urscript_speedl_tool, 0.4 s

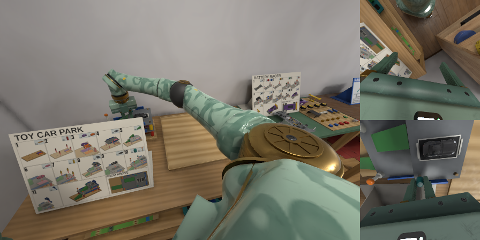R -261 387 481, 1 100 0, 91 -1 42, 19. L -320 280 -24, 1 100 0, -58 1 -81, 110. Base. Head -54 39. Camera 543, 0 62 78, 100 0 0

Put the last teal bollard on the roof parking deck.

speedl(in_tool([0.004, -0.001, 0.017, 0.00, 0.00, 0.00]), a=5) # right
rq_move(255) # right
speedl(in_tool([0.000, 0.000, 0.000, 0.00, 0.00, 0.00]), a=5) # left
rq_move(0) # left
set_base([0.000, 0.000, 0.000])
set_head([0.00, 0.00])
